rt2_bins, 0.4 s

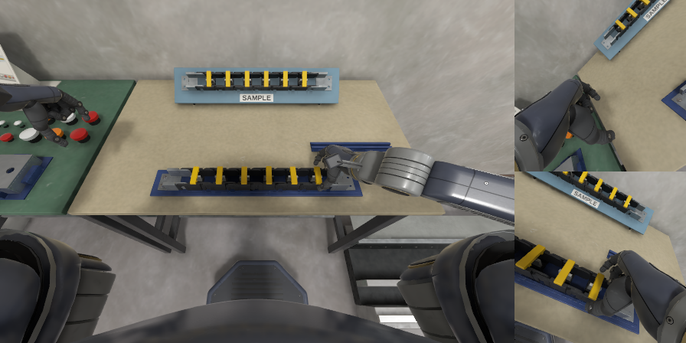R 386 -174 902, 1 26 -97, 100 -1 0, 46, tips 16 5 124, 15 88 125, 7 44 69, -10 42 60, -22 40 55. L 432 438 1033, 0 0 -100, -99 17 0, 46, tips 15 -5 124, 14 -89 125, 6 -44 74, -10 -40 66, -21 -39 59. Base. Head 0 58. Camera 101 1 1371, 53 0 -85, 0 -100 0

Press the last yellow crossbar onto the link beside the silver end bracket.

0 136 106 169 115 128 137 109 128 126 128 129 130 128 128 127 130 128 127 132 128 128 130 128 128 128 128 128 128 109 128 128 128 128 128 128 128 128 128 128 128 128 128 128 128 128 128 128 128 128
